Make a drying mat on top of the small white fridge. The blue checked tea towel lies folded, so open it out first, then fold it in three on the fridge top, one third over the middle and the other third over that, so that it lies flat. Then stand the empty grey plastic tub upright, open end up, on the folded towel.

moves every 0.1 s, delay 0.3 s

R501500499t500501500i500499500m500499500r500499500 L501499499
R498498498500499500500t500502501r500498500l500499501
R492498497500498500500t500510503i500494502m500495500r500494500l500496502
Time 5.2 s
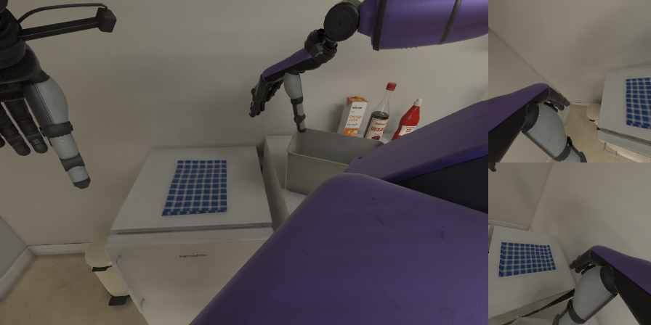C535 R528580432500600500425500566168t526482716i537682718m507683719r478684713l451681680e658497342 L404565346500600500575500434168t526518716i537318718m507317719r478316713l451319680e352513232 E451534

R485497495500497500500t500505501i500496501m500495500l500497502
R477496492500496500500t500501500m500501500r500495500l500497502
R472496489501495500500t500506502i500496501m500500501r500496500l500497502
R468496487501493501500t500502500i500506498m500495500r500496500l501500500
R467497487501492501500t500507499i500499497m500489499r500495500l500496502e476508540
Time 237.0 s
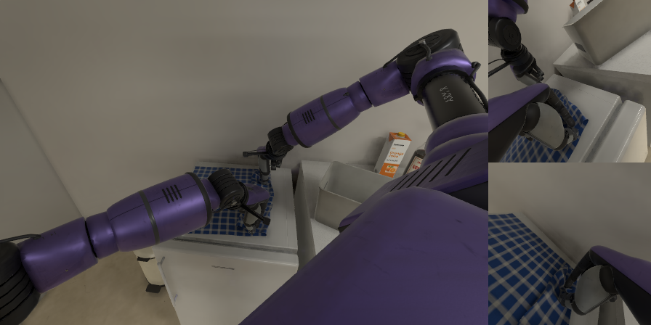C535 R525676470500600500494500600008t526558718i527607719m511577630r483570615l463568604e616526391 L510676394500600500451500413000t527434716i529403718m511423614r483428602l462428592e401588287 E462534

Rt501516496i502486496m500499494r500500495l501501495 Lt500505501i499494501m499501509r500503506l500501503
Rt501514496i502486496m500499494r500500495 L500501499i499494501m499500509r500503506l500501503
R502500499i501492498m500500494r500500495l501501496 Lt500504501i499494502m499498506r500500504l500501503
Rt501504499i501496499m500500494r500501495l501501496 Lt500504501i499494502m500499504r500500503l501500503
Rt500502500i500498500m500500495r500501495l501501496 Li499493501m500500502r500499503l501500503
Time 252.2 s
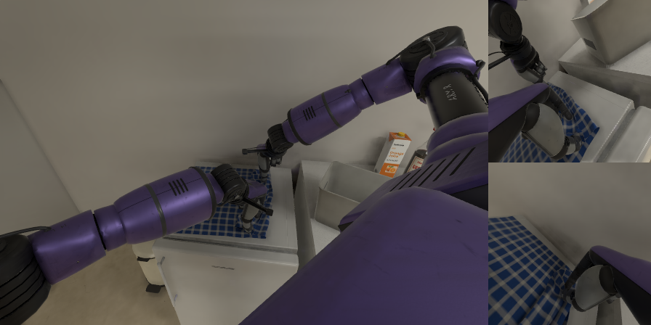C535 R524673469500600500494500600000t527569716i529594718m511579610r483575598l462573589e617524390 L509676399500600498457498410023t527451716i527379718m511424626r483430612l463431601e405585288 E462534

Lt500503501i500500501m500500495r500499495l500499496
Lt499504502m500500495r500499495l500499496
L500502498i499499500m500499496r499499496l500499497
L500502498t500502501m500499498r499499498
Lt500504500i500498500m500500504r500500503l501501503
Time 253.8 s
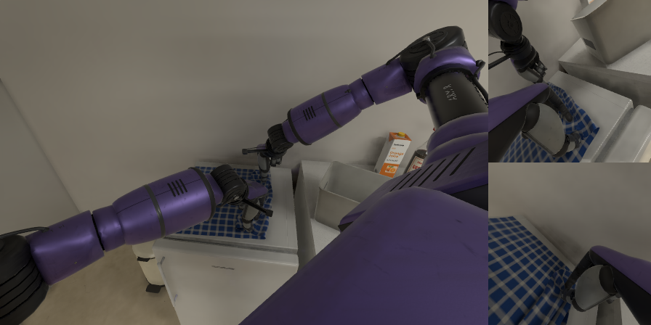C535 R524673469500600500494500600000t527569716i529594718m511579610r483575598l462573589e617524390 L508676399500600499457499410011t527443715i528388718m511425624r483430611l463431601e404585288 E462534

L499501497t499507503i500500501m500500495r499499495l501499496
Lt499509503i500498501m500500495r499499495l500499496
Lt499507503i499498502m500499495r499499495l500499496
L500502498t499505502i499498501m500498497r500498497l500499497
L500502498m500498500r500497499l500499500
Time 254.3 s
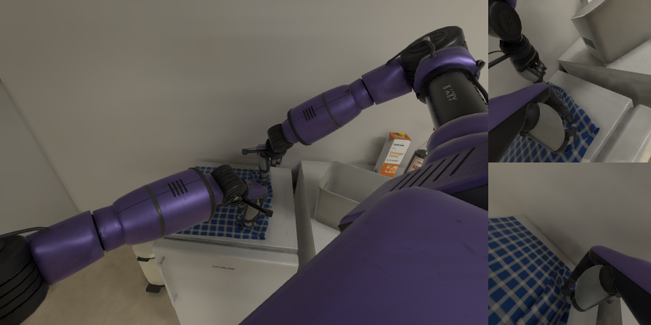C535 R524673469500600500494500600000t527569716i529594718m511579610r483575598l462573589e617524390 L508676399499600498457498410000t528434714i528396717m511425616r483429604l463429595e404586288 E462534

Lt500502501m500499502r500498501l500500502
Lt500504501i499497501m500500508r500501503l501501503
L499501497t500508501i499494501r500503511l502505506
Lt500509501i499493501m499501514r500502508l500502505
Lt499508501l500501504
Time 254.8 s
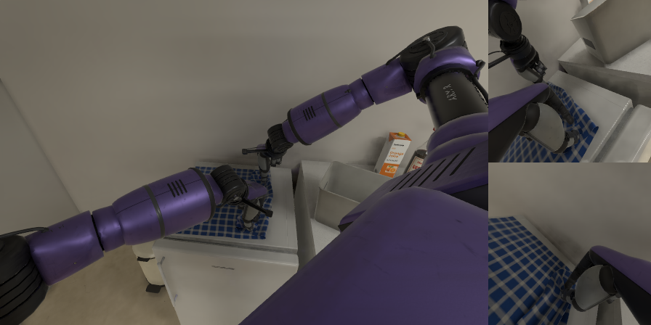C535 R524673469500600500494500600000t527569716i529594718m511579610r483575598l462573589e617524390 L508676399500600498457498410007t527441717i527392718m512423613r483426601l462428592e404585288 E462534

Li499496501m499500508r500500504l500500503
Lt500498500i499497501r500501506l501501506
Lt501491499i500503500m500499500r500500503l501500504
L500501498t501487497i501508498m500500495r499499496l501499498
Lt501488497i501510497m500501494r500500495
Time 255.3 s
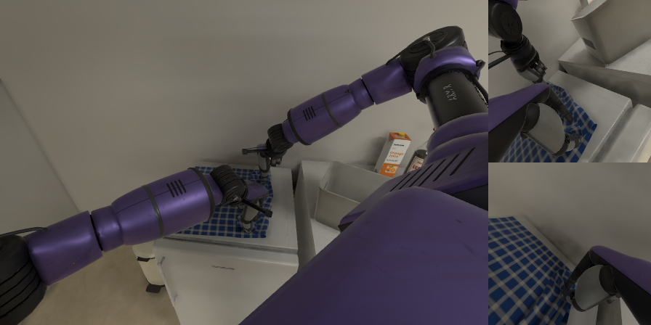C535 R524673469500600500494500600000t527569716i529594718m511579610r483575598l462573589e617524390 L508676398500600498457498410019t526451718i527386719m511425629r483430613l463432601e403585288 E462534

Lt500495499i500506499m500500494r500500495l501499496
Lt500500501i500503500m500500494r500499495l501499496
Lt499502501i500501500m500500495r500499495l501499496
Li500501500m500500495r500499495l500499496
Lt500502500m500499495r499499496l500499496
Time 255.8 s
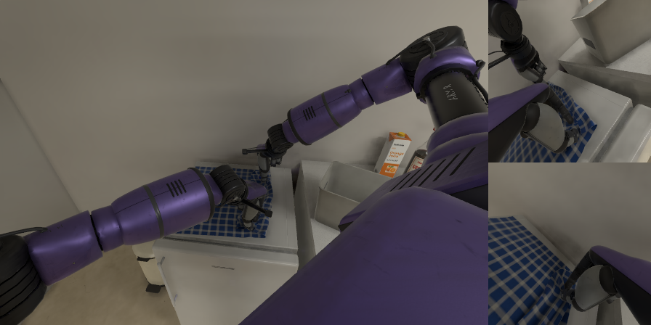C535 R524673469500600500494500600000t527569716i529594718m511579610r483575598l462573589e617524390 L508676398500600498457498410005t527438716i527391718m511424621r483429608l463430597e404585288 E462534

Lt500502501i500500501m500499498r499498498l500499499
Lm500499501r499499501l501500501
Lt500503501m500500504r500501503l501502504
L500502497t500504500m499501514r500502512l501503511
Lt500503500i500502500
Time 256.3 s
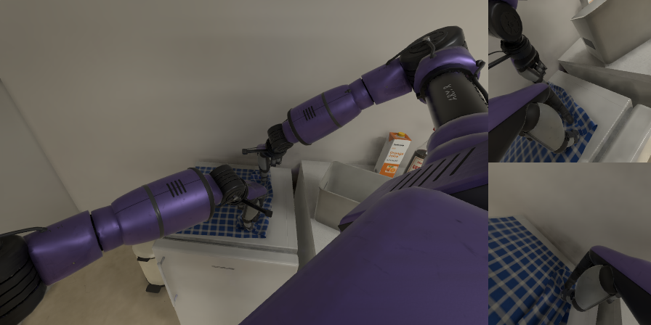C535 R524673469500600500494500600000t527569716i529594718m511579610r483575598l462573589e617524390 L508676398500600498457498410008t527441717i527390719m512423615r482428603l462429593e404585288 E462534

L500501497t500499500i500501500
L500501497t501491498i501509497m500499499r500500499l500500499
Lt501483496i502517495m500500495r500500495l501500495
L500501497t502480494i503521493m500501494r500500495
L500501496t502480493i504524492m500500494r500500495l501499496
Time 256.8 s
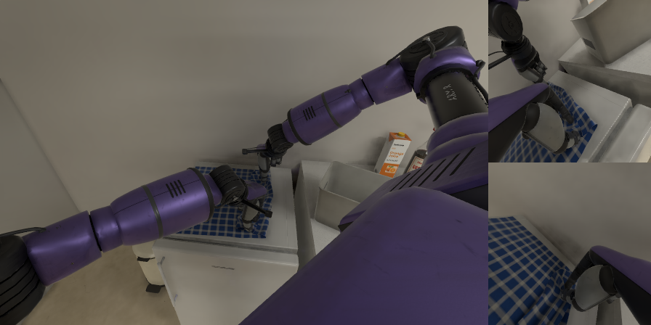C535 R524673469500600500494500600000t527569716i529594718m511579610r483575598l462573589e617524390 L508676398500600499457499410010t527443717i527389720m511424629r482429615l463432604e403585288 E462534

Lt501486495i503523492m500500494r500499495l501499496
Li503520493m500500495r500499495l501499496
L500501496t501491497i503519494m500500495r500499495l501499496
Lt501493498i503517495m500500495r500499495l500499496
L500502496t500496499i502514496m500500495r500499495l500499496
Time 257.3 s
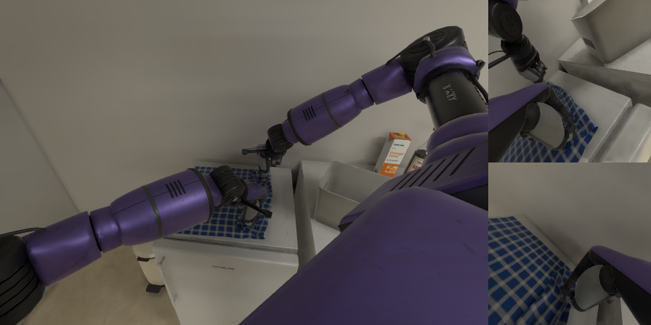C535 R524673469500600500494500600000t527568717i529593718m511579610r483575598l462573589e617524390 L508676398500600499457498410000t528425712i528399717m511424619r483429606l463430596e403585288 E462534

Lt500499500i502510497m500499495r499499496l500499497
Lt500503502i501506499r499498497l500499497
Li501506498m500498497l500498498
L500502496r499497499l500498499
L500502496t500496499i501511497m500499500l500499500
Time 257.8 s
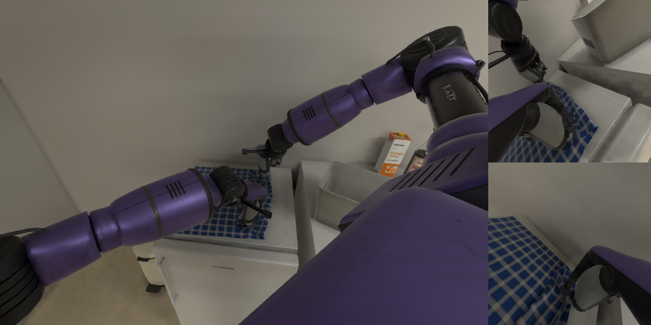C535 R524673469500600500494500600000t527568717i529593718m511579610r483575598l462573589e617524390 L508676398500600499457499410000t528426714i528399718m511423611r483428599l462428590e403585288 E462534

L500501495t500492498i502515496
Lt501486495i503521493
L499502496t502484494i505526491
L499502496t502482493i505529489
L499502495t502481493
Li505529489r500499499
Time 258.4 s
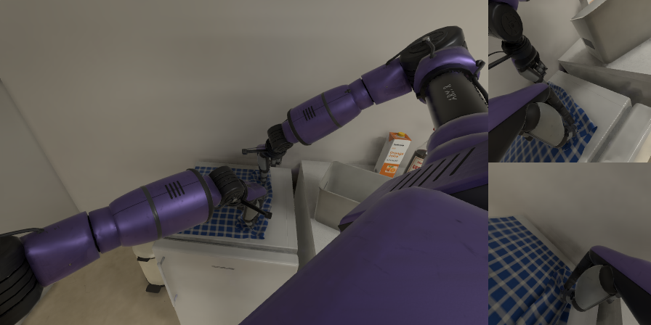C535 R524673469500600500494500600000t527568717i529593718m511579610r483575598l462573589e617524390 L508676397500600499457499410000t527424714i528399719m512422610r482425598l461427589e402585288 E462534

L499502495t502481492
Lt502481492i505530488
L500502495
Rt502529489
hold
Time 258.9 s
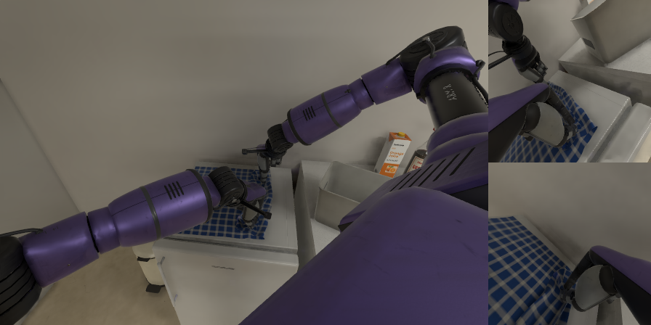C535 R524673469500600500494500600000t527567717i529592718m511579610r483575598l462573589e617524390 L507676397500600499457499409000t528424714i529398719m512421610r482425598l461427589e402585288 E462534

hold
Lm500500499
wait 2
R502497502 L501500500e506508499
R502495501501499500500 L502497504500500500500
R503494501 L503495505e510508500
R503494500 L504493503
R502494498 L505491501
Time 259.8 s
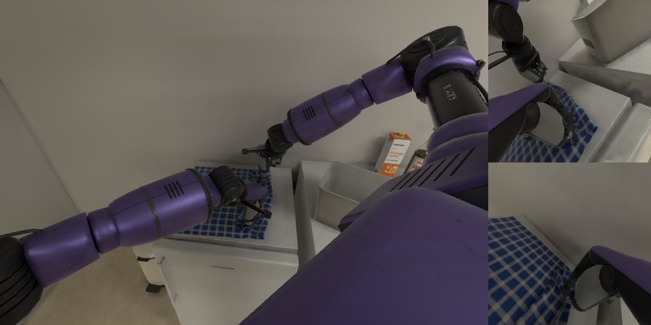C535 R524672469500600500494500600000t527568717i529592718m511579610r483575598l462573589e618524389 L508675398500600499457499410000t527424714i528399719m512421609r482425598l461427589e403586287 E462534

R502493498 L503491501501499499500
R502492499 L502490501500499498500
R502491499500501500500 L503489501500499497500
R503491499 L504488500499499496500
R503490499500502499500 L504489499499499496500
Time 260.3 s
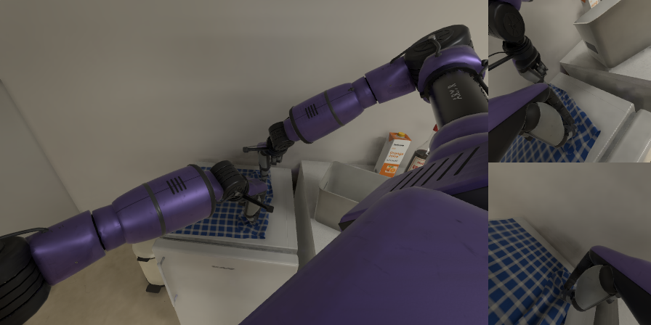C535 R524669469499600501493499600000t527568717i529593718m511579610r483575598l462573589e619523388 L509672400501600498458499409000t527424714i528399719m512421609r482425598l461427589e404586288 E462534

R503489500 L504489499499499495500
R503488500500502500500 L504488499498499495500
R504488500499502500500 L504487499498499495500
R505489500499502500500 L505487499498499494500
R503492500 L503492498
